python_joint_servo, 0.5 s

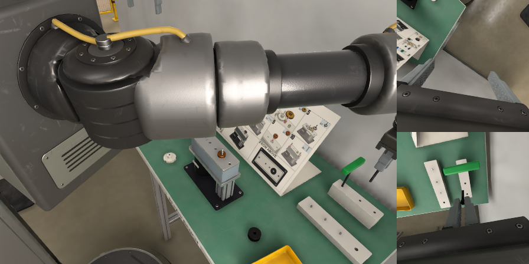R joints 95 55 -121 57 -69 17 -154, 530 -614 1034, 0 1 -100, 93 -37 0, 9. L joints 117 18 -110 81 -84 27 150, 582 188 1256, 0 0 -100, 0 100 0, 110. Torso joints 897. Base. Camera -92 -473 1554, 61 41 -68, 55 -83 0
right.servo_j([1.660, 0.964, -2.106, 0.998, -1.201, 0.296, -2.684])
right.gripper.move(0.009)
left.servo_j([2.047, 0.319, -1.914, 1.419, -1.462, 0.472, 2.619])
left.gripper.move(0.110)
torso.move(0.897)
base.move(0.000, 0.000, 0.000)

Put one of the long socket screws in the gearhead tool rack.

right.servo_j([1.456, 0.884, -2.104, 0.815, -1.038, 0.354, -2.673])
right.gripper.move(0.008)
left.servo_j([2.046, 0.319, -1.915, 1.418, -1.462, 0.473, 2.617])
